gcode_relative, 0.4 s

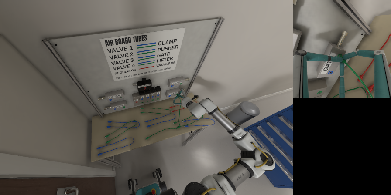R 703 -454 115, 87 -6 -50, -49 4 -87, 6, tips 0 -5 163, 11 3 168, -12 6 167. Base. Head -16 53. Camera 219 -32 862, 57 -16 -80, -28 -96 -1

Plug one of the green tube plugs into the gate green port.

G91 G1 X1.9 Y0.3 Z3.4 A-0.8 B-8.6 C0.4 S0.0
